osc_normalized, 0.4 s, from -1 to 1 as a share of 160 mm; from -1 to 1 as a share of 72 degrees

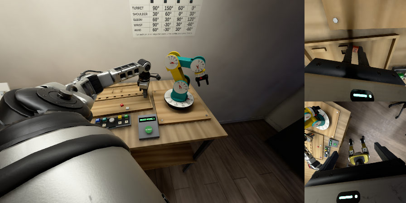R 402 -41 536, 0 0 -100, 0 -100 0, 110. L 451 476 31, 0 1 -100, -79 -61 0, 17. Base. Head 45 43. Camera 99 59 477, 52 52 -68, 71 -71 0

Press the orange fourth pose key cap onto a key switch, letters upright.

[0.000, 0.000, 0.000, 0.000, 0.000, 0.000, -1.00, -0.237, -0.022, 0.232, -0.002, -0.006, 0.027, 0.83, 0.000, 0.000, 0.000, 0.000, 0.000]
